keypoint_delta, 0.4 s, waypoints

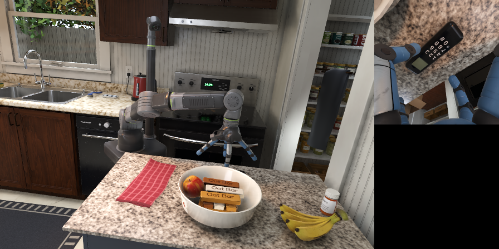R 193 450 910, 0 100 1, 8 -1 100, 76, tips 0 -46 146, 114 0 129, 0 46 146, -114 0 129. Camera 1444, 2 32 95, 100 -7 0

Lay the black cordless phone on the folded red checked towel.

R511558491497499495501500503t500500500i500500500m500500500r500500500
